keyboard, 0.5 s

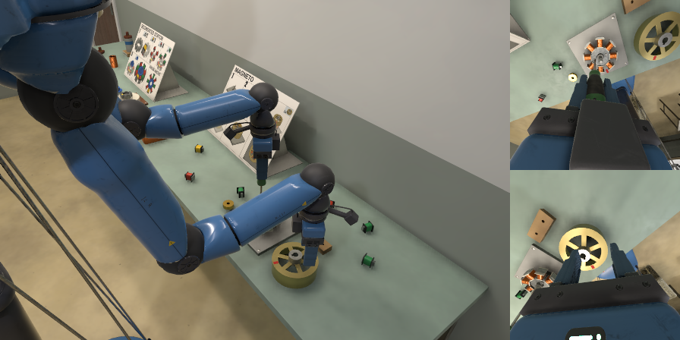R 138 723 651, 0 100 -1, -2 -1 -100, 55. L 24 632 866, 0 100 0, 0 0 -100, 30. Base. Camera 836, 0 59 81, 100 -1 0

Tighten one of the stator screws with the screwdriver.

L> a2 s1 e59 x30
